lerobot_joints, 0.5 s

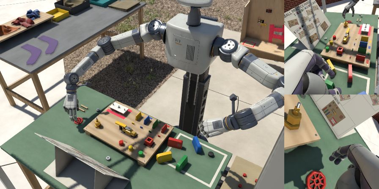R joints 52 58 -60 61 101 -48 -46, 622 -454 907, 0 0 -100, 84 54 0, 74, tips 14 2 124, 24 92 125, 6 92 125, -10 40 66, -21 39 59. L joints 62 73 -59 95 124 -74 -24, 470 301 1100, -38 -32 -87, -65 76 0, 14, tips 15 -26 125, 15 -67 126, 7 -43 74, -10 -40 66, -21 -39 59. Torso joints 788. Base. Camera 1294 532 2013, -61 -44 -65, -57 82 -3
{"right_j1.pos": 51.6, "right_j2.pos": 57.7, "right_j3.pos": -59.8, "right_j4.pos": 61.1, "right_j5.pos": 100.5, "right_j6.pos": -48.4, "right_j7.pos": -45.7, "right_grip.pos": 78, "right_thumb_x.pos": 14.4, "right_thumb_y.pos": 2.2, "right_thumb_z.pos": 124.2, "right_index_x.pos": 23.9, "right_index_y.pos": 91.7, "right_index_z.pos": 125.3, "right_middle_x.pos": 6.2, "right_middle_y.pos": 91.6, "right_middle_z.pos": 125.2, "right_ring_x.pos": -10.3, "right_ring_y.pos": 40.1, "right_ring_z.pos": 65.8, "right_little_x.pos": -20.9, "right_little_y.pos": 39.1, "right_little_z.pos": 59.2, "left_j1.pos": 61.6, "left_j2.pos": 72.5, "left_j3.pos": -59.3, "left_j4.pos": 95.4, "left_j5.pos": 124.0, "left_j6.pos": -73.7, "left_j7.pos": -23.9, "left_grip.pos": 14, "left_thumb_x.pos": 15.2, "left_thumb_y.pos": -26.5, "left_thumb_z.pos": 124.8, "left_index_x.pos": 15.2, "left_index_y.pos": -66.9, "left_index_z.pos": 125.5, "left_middle_x.pos": 6.5, "left_middle_y.pos": -43.3, "left_middle_z.pos": 73.9, "left_ring_x.pos": -10.3, "left_ring_y.pos": -40.0, "left_ring_z.pos": 65.9, "left_little_x.pos": -21.2, "left_little_y.pos": -39.1, "left_little_z.pos": 59.4, "t1.pos": 788.5, "forward.pos": 0.0, "left.pos": 0.0, "turn_left.pos": 0.0}

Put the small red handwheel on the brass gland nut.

{"right_j1.pos": 49.7, "right_j2.pos": 54.1, "right_j3.pos": -57.6, "right_j4.pos": 54.3, "right_j5.pos": 104.3, "right_j6.pos": -51.3, "right_j7.pos": -57.8, "right_grip.pos": 77, "right_thumb_x.pos": 14.5, "right_thumb_y.pos": 2.3, "right_thumb_z.pos": 124.2, "right_index_x.pos": 23.8, "right_index_y.pos": 91.4, "right_index_z.pos": 125.2, "right_middle_x.pos": 6.2, "right_middle_y.pos": 91.8, "right_middle_z.pos": 125.2, "right_ring_x.pos": -10.0, "right_ring_y.pos": 40.2, "right_ring_z.pos": 65.7, "right_little_x.pos": -21.3, "right_little_y.pos": 39.1, "right_little_z.pos": 58.8, "left_j1.pos": 61.6, "left_j2.pos": 72.6, "left_j3.pos": -59.3, "left_j4.pos": 95.5, "left_j5.pos": 124.0, "left_j6.pos": -73.7, "left_j7.pos": -23.9, "left_grip.pos": 14, "left_thumb_x.pos": 15.0, "left_thumb_y.pos": -26.3, "left_thumb_z.pos": 124.7, "left_index_x.pos": 15.1, "left_index_y.pos": -66.8, "left_index_z.pos": 125.5, "left_middle_x.pos": 5.7, "left_middle_y.pos": -43.5, "left_middle_z.pos": 73.5, "left_ring_x.pos": -10.4, "left_ring_y.pos": -39.9, "left_ring_z.pos": 65.9, "left_little_x.pos": -21.5, "left_little_y.pos": -39.1, "left_little_z.pos": 59.5, "t1.pos": 788.5, "forward.pos": 0.0, "left.pos": 0.0, "turn_left.pos": 0.0}
